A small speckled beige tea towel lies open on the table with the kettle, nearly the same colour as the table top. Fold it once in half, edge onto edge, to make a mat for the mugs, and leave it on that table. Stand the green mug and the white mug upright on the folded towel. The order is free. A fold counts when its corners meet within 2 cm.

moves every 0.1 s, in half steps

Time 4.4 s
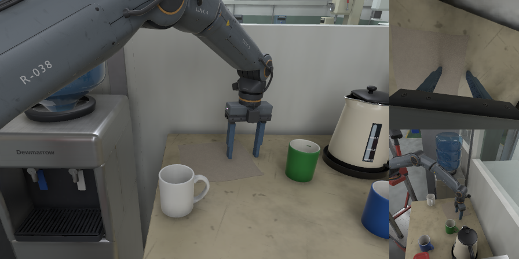C525 R536610436497600499598503519076e479497361

R500512500
hold
hold
R500510500500498503489
hold
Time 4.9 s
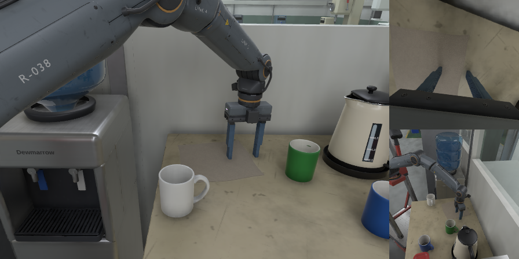C525 R536610436498600500598502519076e479497361

hold
hold
hold
hold
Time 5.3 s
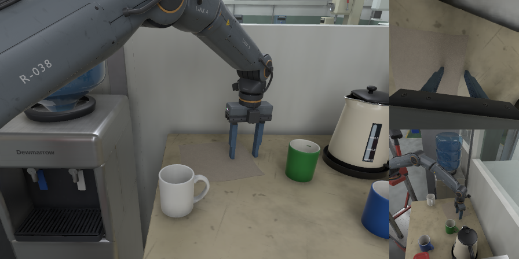C525 R537610436498600500598502519065e479497361

R494510499498500504489
hold
R493508498
hold
